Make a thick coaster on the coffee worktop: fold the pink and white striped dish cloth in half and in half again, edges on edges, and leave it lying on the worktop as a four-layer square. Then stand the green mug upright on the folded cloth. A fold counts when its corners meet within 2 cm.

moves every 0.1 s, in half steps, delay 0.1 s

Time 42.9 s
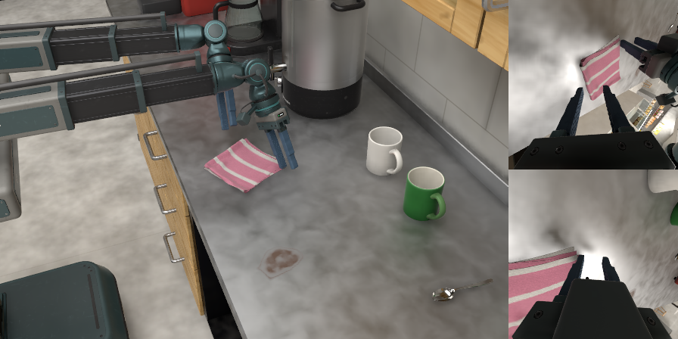C538 R513718528530589465558454433035e470662543 L477707556511571431550436442038e444662598

R503496506
hold
R501496503
R501496503499500497500
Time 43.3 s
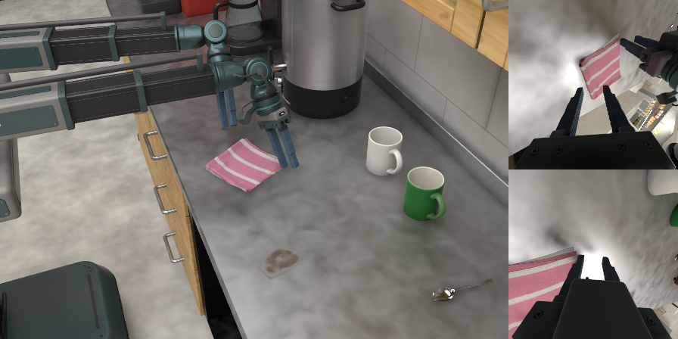C538 R514718529530589465558454433035e471662543 L477707556511571431550436442038e444662598

R501492503498500496500
R500488500494500494500
R498484499492500493500
R499480497489500491500
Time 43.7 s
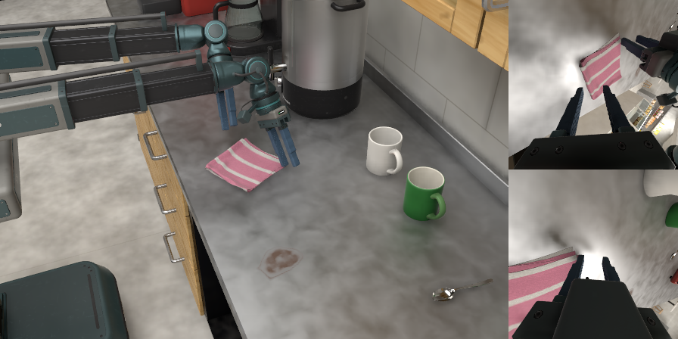C538 R514717529532587462557450434035e470662544 L477707556510571431550436442038e444662598

R502478497487500490500
R502484497492500493500
hold
hold
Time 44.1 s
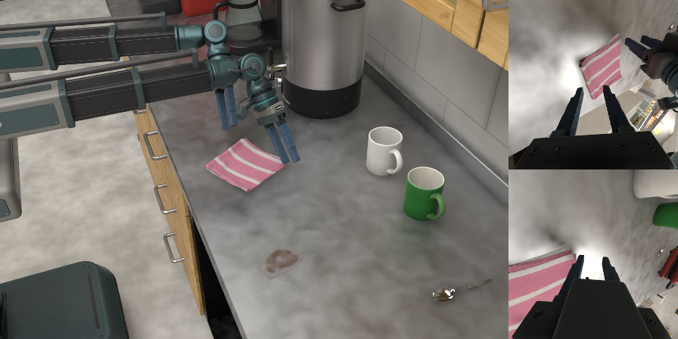C538 R515714528537582457554443438035e468662547 L477707556510571431550436442038e444662598

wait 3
R496496502507508492500 L487492511498500499503
R494494506514516485500 L475488523494500499508
R492494509519526479500 L462482533491500499500
R492496509526532476500 L456478539489500498508
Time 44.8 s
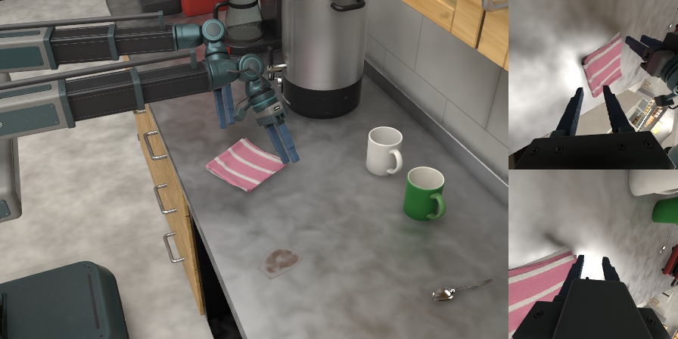C538 R514714529539582459547444432035e466662546 L475706558511570429550435443042e442662601

R492498509530534476500 L457478542489500498500
R489500510532534477503 L458480540489500498503
R491502511533536480500 L460480537489500498500
R489502510533536483500 L461482535492500498503
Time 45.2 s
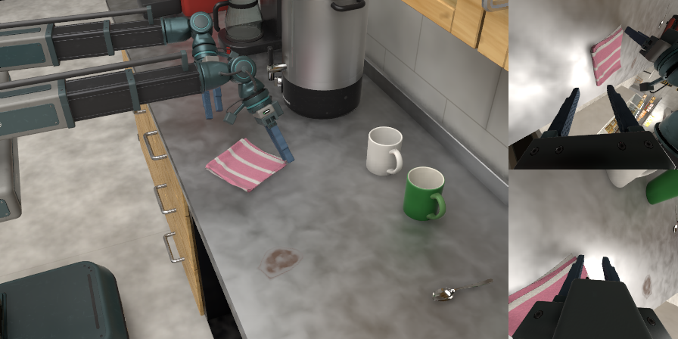C538 R513714531544583466519454413035e461662544 L466703567512564424549430448053e433662610

R492504509534536485500 L466484531492500498500
R490506508537536489500 L469484528491500499503
R492508509537536492500 L472484528493502500500
R491508511536534493500 L474486524494502499500
